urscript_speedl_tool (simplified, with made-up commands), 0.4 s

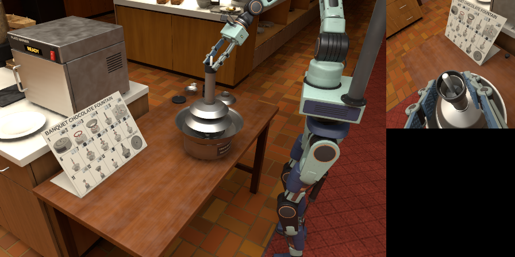R 86 485 1255, -60 70 -39, -55 0 84, 51. Base. Camera 923, 1 54 84, 100 -1 0

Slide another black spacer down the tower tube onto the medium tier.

speedl(in_tool([-0.013, 0.000, 0.013, 0.00, 0.00, 0.00]), a=5)
rq_move(186)
set_base([0.000, 0.000, 0.000])
